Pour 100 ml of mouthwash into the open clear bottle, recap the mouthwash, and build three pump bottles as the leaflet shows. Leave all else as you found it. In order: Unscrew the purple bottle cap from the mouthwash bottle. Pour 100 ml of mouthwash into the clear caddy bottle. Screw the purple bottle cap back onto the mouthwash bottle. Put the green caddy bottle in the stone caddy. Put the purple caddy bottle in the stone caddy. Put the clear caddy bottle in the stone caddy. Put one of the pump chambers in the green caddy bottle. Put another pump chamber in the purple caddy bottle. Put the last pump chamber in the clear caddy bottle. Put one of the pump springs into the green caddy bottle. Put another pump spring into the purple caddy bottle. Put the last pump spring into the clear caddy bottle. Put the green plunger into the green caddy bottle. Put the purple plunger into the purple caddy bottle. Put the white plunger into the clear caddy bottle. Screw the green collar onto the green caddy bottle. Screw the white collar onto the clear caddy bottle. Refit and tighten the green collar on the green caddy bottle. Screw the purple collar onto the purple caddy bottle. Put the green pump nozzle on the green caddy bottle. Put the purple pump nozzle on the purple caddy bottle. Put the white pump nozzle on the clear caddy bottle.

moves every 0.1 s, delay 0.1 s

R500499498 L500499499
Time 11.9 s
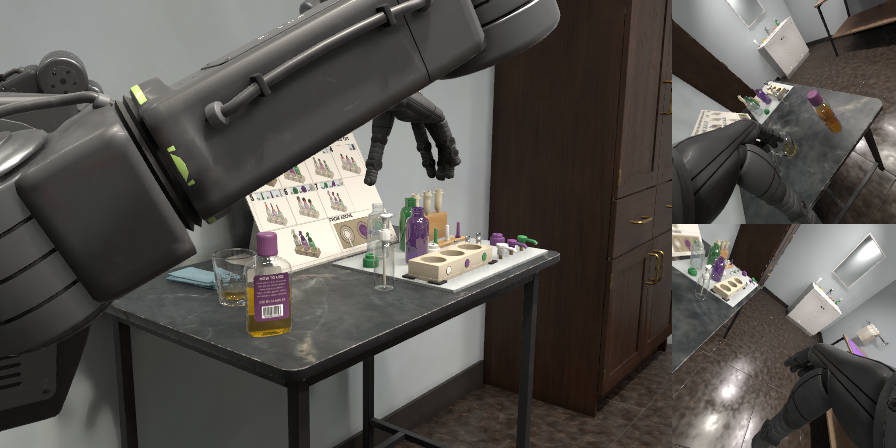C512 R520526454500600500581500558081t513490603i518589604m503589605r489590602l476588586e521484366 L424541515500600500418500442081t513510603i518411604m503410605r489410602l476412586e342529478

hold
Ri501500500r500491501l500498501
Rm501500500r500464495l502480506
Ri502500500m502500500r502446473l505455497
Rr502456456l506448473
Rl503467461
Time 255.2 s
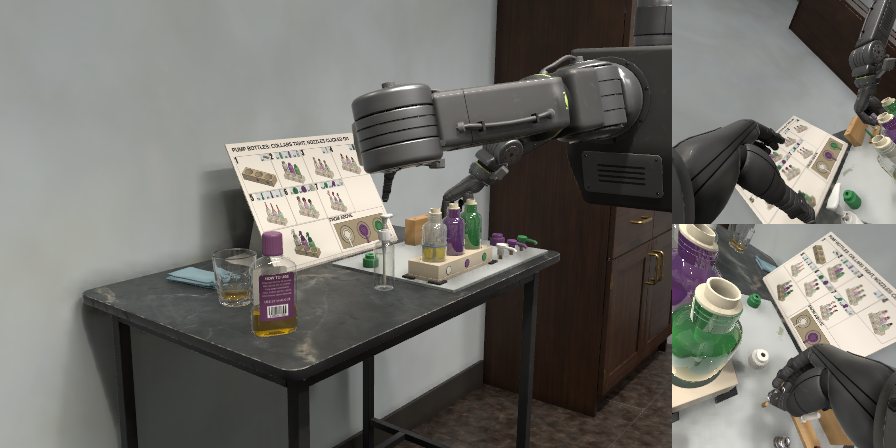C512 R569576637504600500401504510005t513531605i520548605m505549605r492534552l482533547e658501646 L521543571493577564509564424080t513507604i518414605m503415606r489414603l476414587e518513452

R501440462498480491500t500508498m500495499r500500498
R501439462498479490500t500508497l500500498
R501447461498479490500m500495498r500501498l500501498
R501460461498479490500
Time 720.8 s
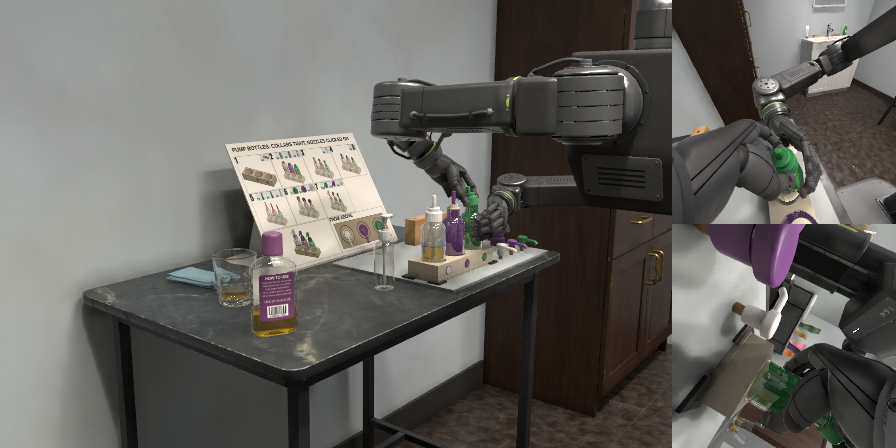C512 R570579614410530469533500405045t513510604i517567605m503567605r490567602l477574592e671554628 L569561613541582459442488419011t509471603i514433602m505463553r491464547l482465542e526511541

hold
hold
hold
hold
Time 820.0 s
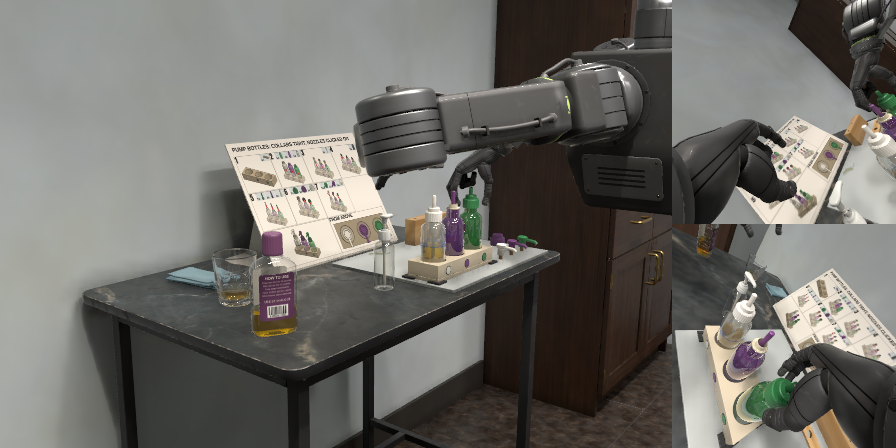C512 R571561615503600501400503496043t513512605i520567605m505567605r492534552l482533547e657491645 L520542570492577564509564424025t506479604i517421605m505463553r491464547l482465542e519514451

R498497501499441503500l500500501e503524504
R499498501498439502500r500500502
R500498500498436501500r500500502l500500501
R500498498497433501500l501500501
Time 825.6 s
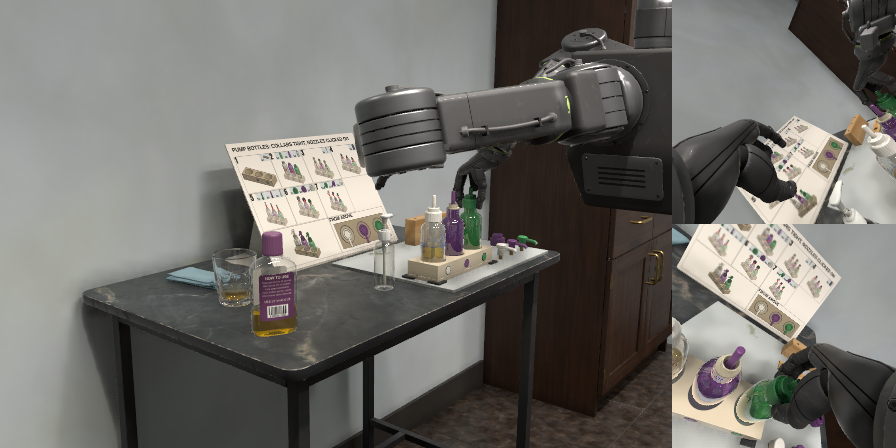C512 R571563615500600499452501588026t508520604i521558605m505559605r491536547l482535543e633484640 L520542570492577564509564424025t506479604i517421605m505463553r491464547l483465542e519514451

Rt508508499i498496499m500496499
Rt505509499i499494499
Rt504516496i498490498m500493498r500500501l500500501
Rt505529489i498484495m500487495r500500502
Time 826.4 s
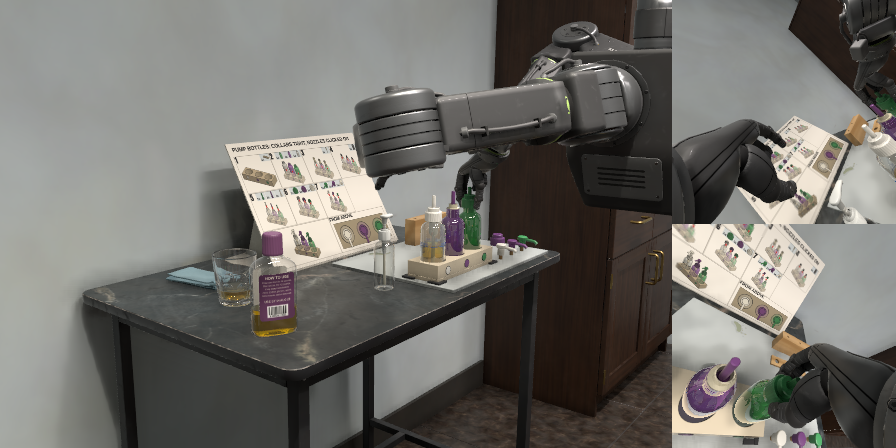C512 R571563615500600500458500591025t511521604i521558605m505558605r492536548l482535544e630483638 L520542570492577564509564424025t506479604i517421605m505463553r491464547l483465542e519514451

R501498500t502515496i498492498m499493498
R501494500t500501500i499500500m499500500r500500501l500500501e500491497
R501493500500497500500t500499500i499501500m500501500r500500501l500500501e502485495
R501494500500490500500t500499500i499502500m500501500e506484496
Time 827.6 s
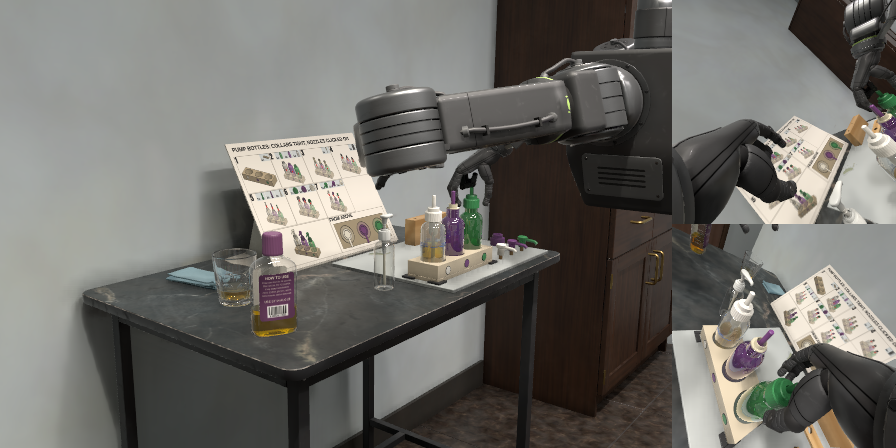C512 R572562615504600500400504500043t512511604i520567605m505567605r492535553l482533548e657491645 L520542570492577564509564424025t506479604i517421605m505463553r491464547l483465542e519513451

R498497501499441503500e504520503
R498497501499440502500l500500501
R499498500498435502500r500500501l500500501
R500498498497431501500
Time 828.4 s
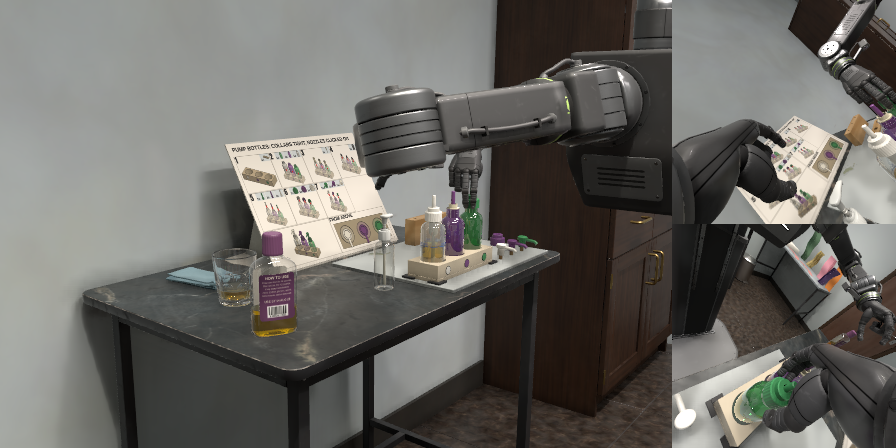C512 R571561615500600501489501401043t512511604i520567605m505567605r492534555l482533550e642502645 L520542570492577564509564424025t506479604i517421605m505463553r491464547l483465542e519514451

hold
R501499500500486499500
L502499500
hold
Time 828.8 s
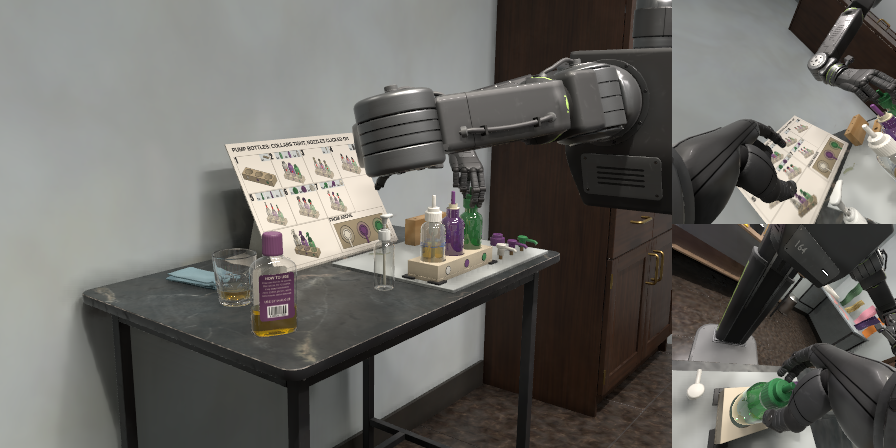C512 R571561615500600500517500401043t512511604i520567605m505567605r492534555l482533550e635500644 L520542570492577564509564424025t506479604i517421605m505463553r491464547l483465542e519513451

hold
R501500499500500500500
hold
hold
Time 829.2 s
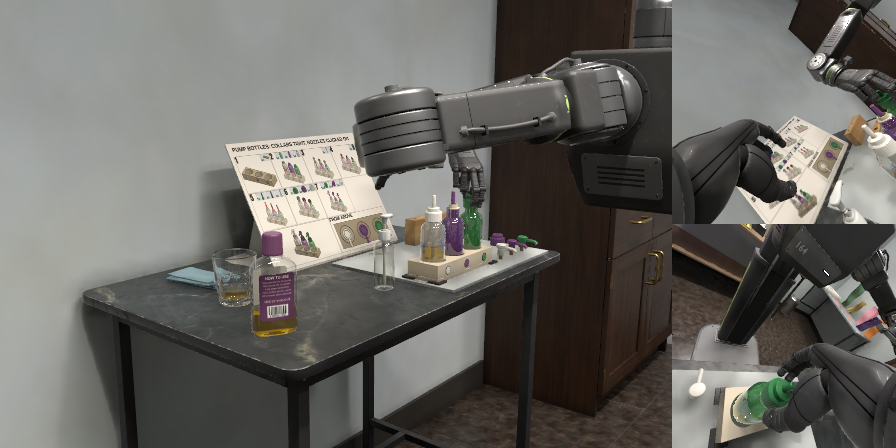C512 R571561615500600500517500401043t512511604i520567605m505567605r492534555l482533550e635500644 L520542570492577564509564424025t506479604i517421605m505463553r491464547l483465542e519513451

hold
R501499500
hold
hold
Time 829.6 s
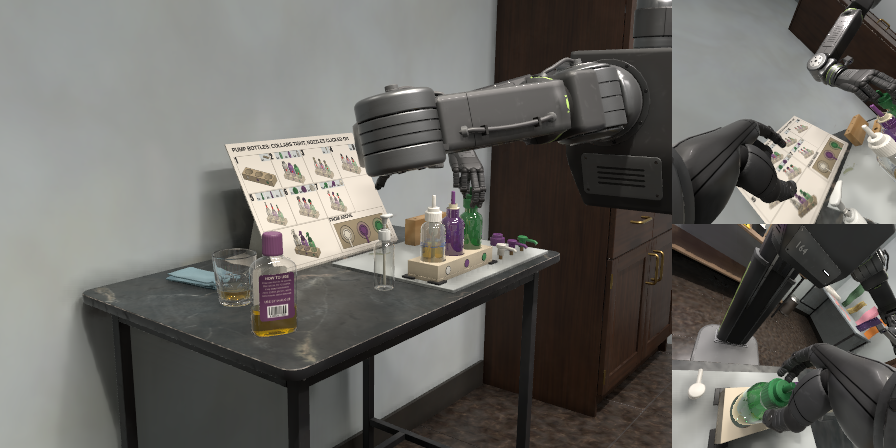C512 R571561615500600500517500401043t512511604i520567605m505567605r492534555l482533550e635500644 L520542570492577564509564424025t506479604i517421605m505463553r491464547l483465542e519513451

hold
hold
hold
R502499500t500504500i500496500m500496500e499495499
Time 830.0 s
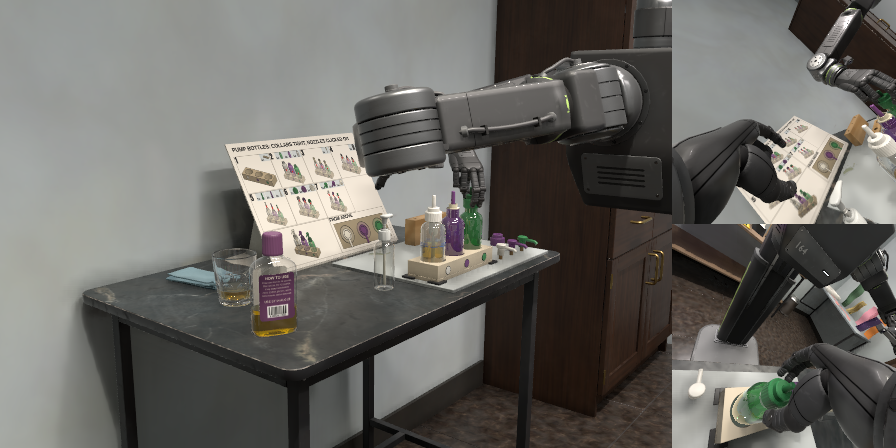C512 R571561615500600500517500401043t512511604i520567605m505567605r492534555l482533550e635500644 L520542570492577564509564424025t506479604i517421605m505463553r491464547l483465542e519513451

Rt500510500i500495500m500490500e500494499
Rt500510500i500495500m500495500
Rt500504500i500494500m500495500
R502500499t500498500i500494500m500499500
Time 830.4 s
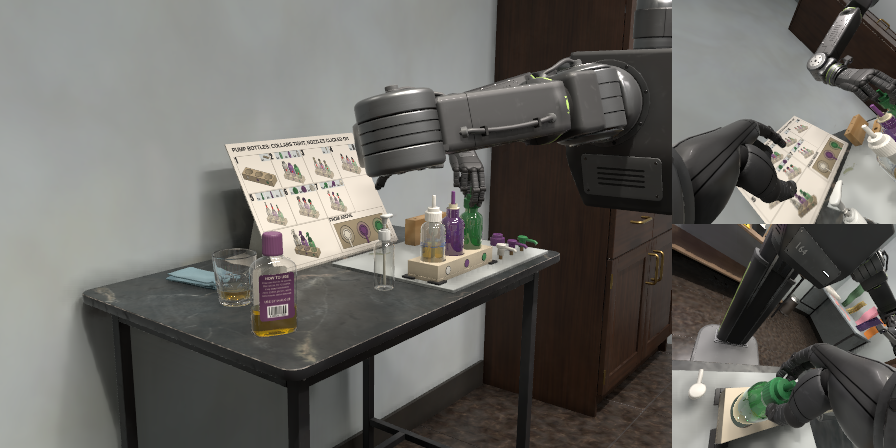C512 R571561615500600500517500401030t512519605i520561606m505561606r492534555l482533550e635498644 L520542570492577564509564424025t506479604i517421605m505463553r491464547l483465542e519513451

R502502499t502516496i499492498m500490497r500500499l500500499e497497499
R502505500t504536485i498485495m499483493r500500497l500500498e497497499
R501507500500501500500t507548472i497479491m499477488
R501506500500511500500t507547471i497477491m499477488l500500498
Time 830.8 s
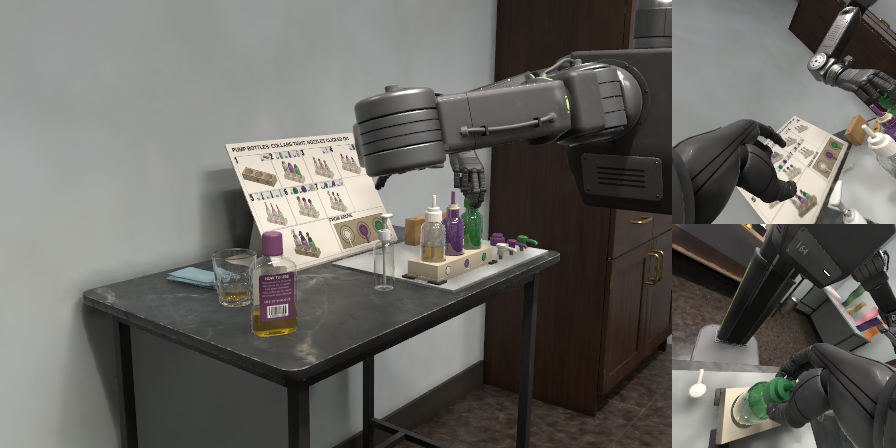C512 R571562615500600500517500401025t511521604i520558605m503558605r492534553l482533548e635497643 L520542570492577564509564424025t506479604i517421605m505463553r491464547l483465542e519513451

R501506500500523500500t509548469i497475490m501475487r500500498l501500498
R501505500500540500500t509544472i496475490m505478489r500500498
R501505500500554500500t509539478i493479492m504480491r500500498l501500498
R502505500500563501500t509533485i490486495m502484493r500500498l500500498e547493504
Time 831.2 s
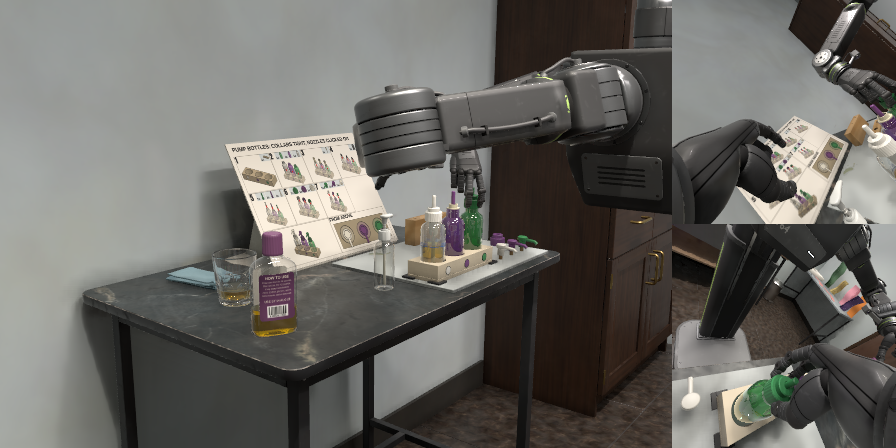C512 R571562615500600501481501402022t505524603i525556604m504559605r492534551l483533546e642497645 L520542570492577564509564424025t506479604i517421605m505463553r491464547l483465542e519513451

R502505500500567501500t513525490i493488496m500486495r500500498e545489501
R501504500500564501500t517517495i495492498m498490497r500500498l500500498e538488499
R500504500499560501500t517510498i496496499m499494499r500501498
R501503498499556502500t512507500i497494500m500494500e517482496
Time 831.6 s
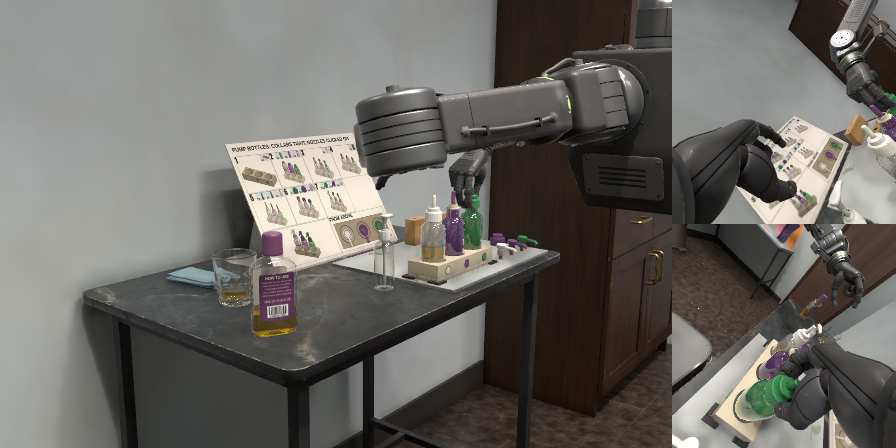C512 R571563616502600502422503437022t508523603i521558605m505557604r492534549l482533544e655493645 L520542570492577564509564424025t506479604i517421605m505463553r491464547l483465542e519514451

R502503497499553502500t510512499i498491499m500493500l500501499e512495498
R502502496499552502500t509520495i498486497m499490498r499501499e511514502
R501501497499556502500t512525492i498485496m499489497
R500501499500562503500t515519494i498488497m499492497r500501499l500501500
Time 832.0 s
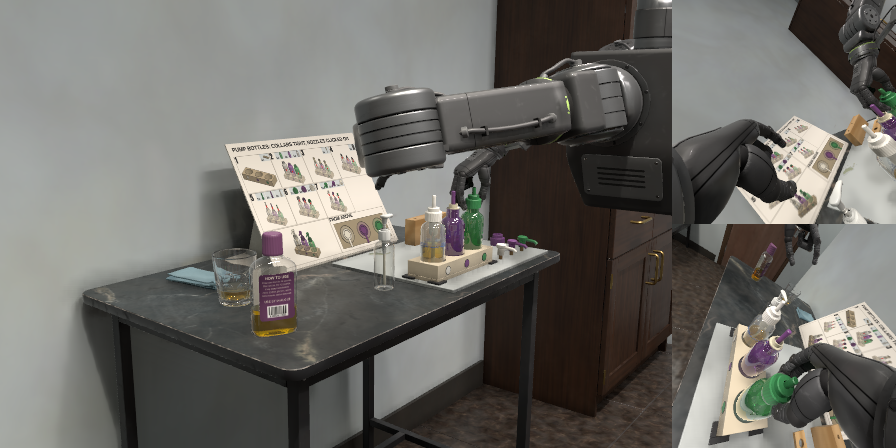C512 R572564615503600501401503490015t509527603i520557605m505551604r491535547l482534543e658493645 L520542570492577564509564424025t506479604i517421605m505463553r491464547l483465542e519514451

R498500501501568504500t510509498i499492498m500497499r500501499
R498498499501570504500t501501500i500496499m500502501l500501500e452501499
R498498497501570503500t499497502i500498500m501504502r500500501e435480492
R499498497501569502500t500496502m500502501l500500501e423459481
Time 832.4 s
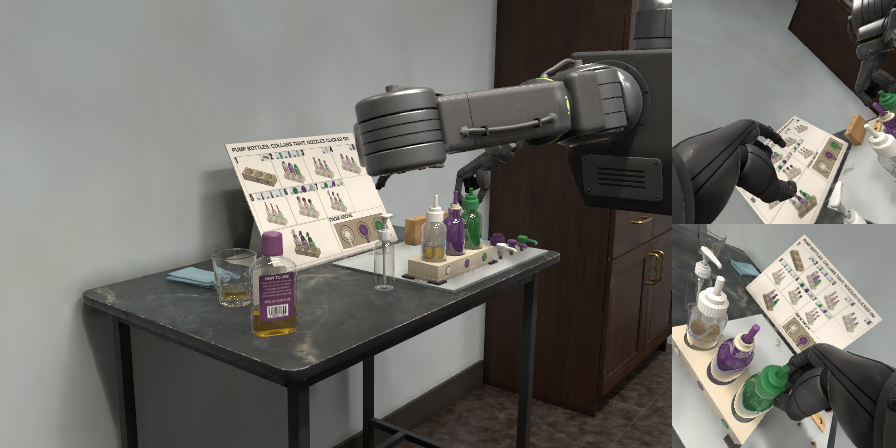C512 R572564616502600499420502561004t511534601i519552604m505549604r491536547l482535543e647495645 L520542571492577564509564424025t506479604i517421605m505463553r491464547l483465542e519514451

R499498498502554501500t502495502m500501501r500499502l500499502e433458477
R500497499503534501500r500499503
Rt504492502i501503501m500505501l500499502
R500498499t506489503i501504501m500506501r500499507l500498505
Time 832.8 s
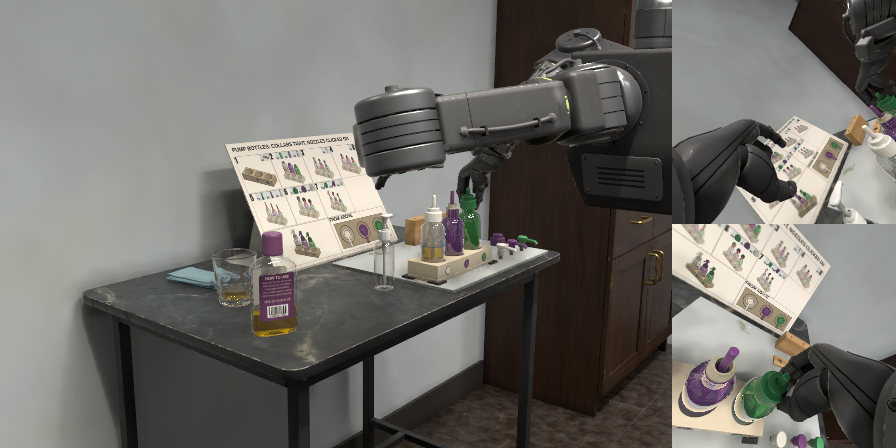C512 R572564616500600500457500590007t507532602i519552605m505551605r492535550l482534545e632485640 L520542570492577564509564424025t506479604i517421605m505463553r491464547l483465542e519513451

Rt507487503i501504501
Rt508488502i500502500m500503500
Rt509490501
Rt509494501
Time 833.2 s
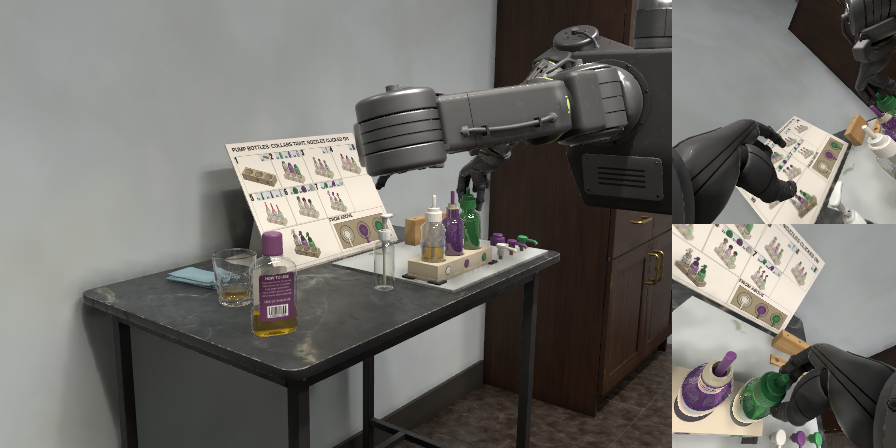C512 R571564616500600500458500591025t513519605i520556606m505556605r492534556l482532550e631484639 L520542570492577564509564424025t506479604i517421605m505463553r491464547l483465542e519513451

Rt503500500
Rt499503500
Rt497503499i500502499m500502500
R501496499t497497499i500508499m500508500e499496498
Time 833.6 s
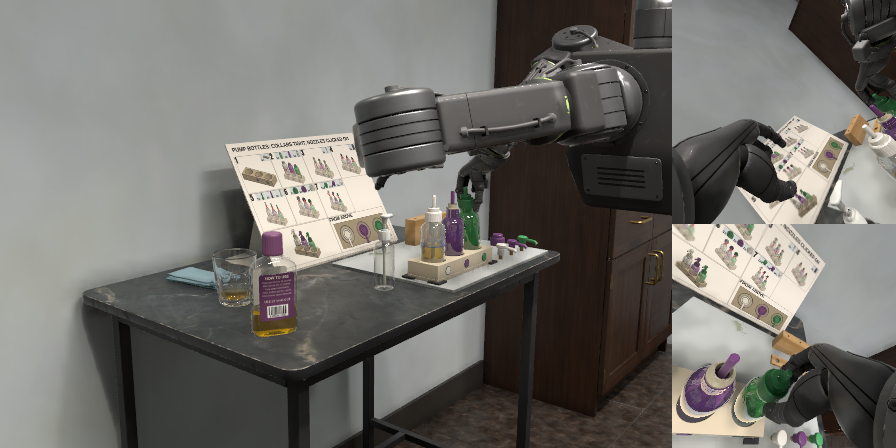C512 R571564616500600500458500591027t515518605i520558605m505557605r492534556l482532550e630484639 L520542570492577564509564424025t506479604i517421605m505463553r491464547l483465542e519513451

R501491499t497492499i500512499m500510500e500489496
R501490499500495500500i500510500e504483495
R501492500500488500500t500496500i500504500e509485497
R501497500500473500500e525493505
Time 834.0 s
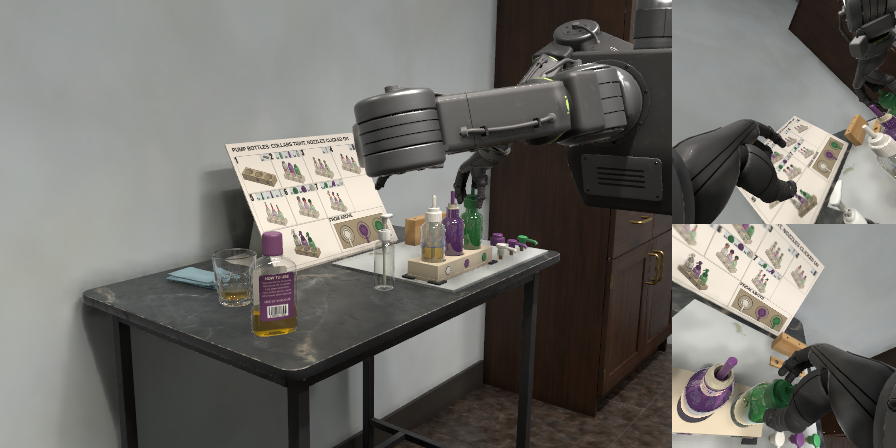C512 R571561615500600500454500589044t512511604i520569605m505567605r492534556l482532550e632480638 L520542570492577564509564424025t506479604i517421605m505463553r491464547l483465542e519514451

R501499500500455500500e545511514
R502500500500441500500e565532521
R502499500500433500500e570541519
R502499501500431500500e563535513
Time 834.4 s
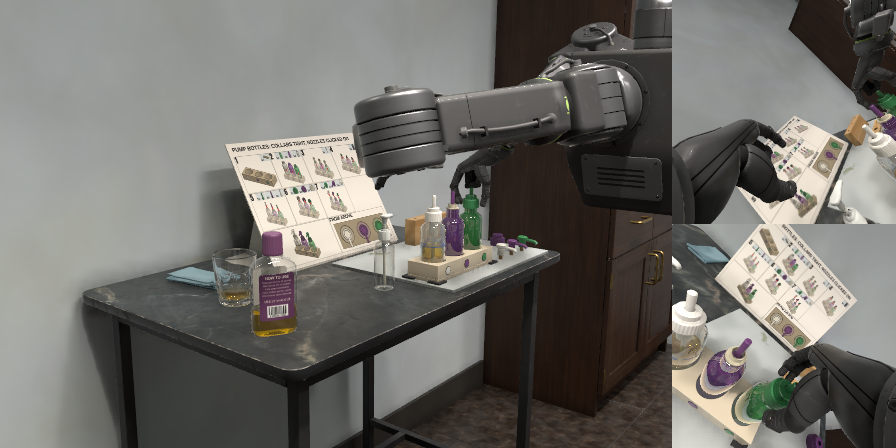C512 R571562615502600500414502551044t513511604i520568605m505567605r492534556l482532550e648487643 L520542570492577564509564424025t506479604i517421605m505463553r491464547l483465542e519514451

R502499501500430501500e545523505
R501499501499433502500
R499498501499437503500e513515502
R498497501499439503500e501526504
